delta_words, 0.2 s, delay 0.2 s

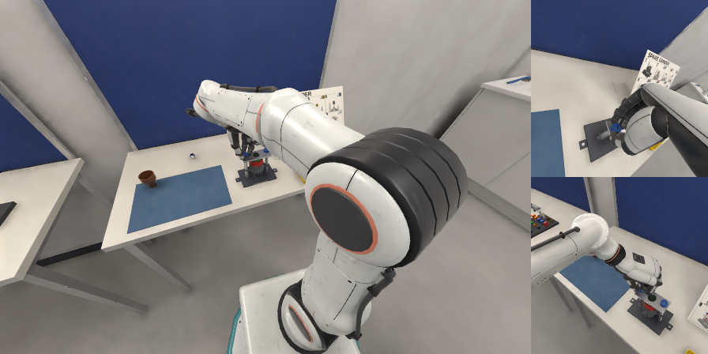R -85 444 571, 1 100 -1, 43 0 90, 15, tips 21 47 176, 35 83 179, 9 83 178, -14 61 80, -31 59 72. Camera 592, 0 72 70, 100 0 0

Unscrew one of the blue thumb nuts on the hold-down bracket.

R left 1 near 1 ccw 24 close 14t503526491i497485495m499486494r500500500l501499500
